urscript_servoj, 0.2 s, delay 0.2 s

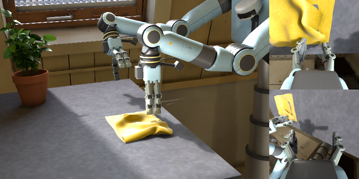R joints 59 -5 49 34 -105 8, 630 -56 87, -7 57 -82, 8 -81 -58, 104. L joints 47 -5 68 -4 -112 -3, 602 202 28, 3 1 -100, -9 -100 -1, 50. Torso joints 461. Camera 909 1121 380, -26 -92 -28, -96 28 -5
servoj([1.0325, -0.0926, 0.8465, 0.5858, -1.8239, 0.1347]) # right
rq_move(0) # right
servoj([0.8277, -0.0856, 1.1894, -0.0784, -1.9594, -0.0573]) # left
rq_move(133) # left
set_torso([0.461])

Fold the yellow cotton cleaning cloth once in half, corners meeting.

servoj([0.8758, -0.0831, 1.1361, -0.0709, -1.9571, 0.2024]) # left
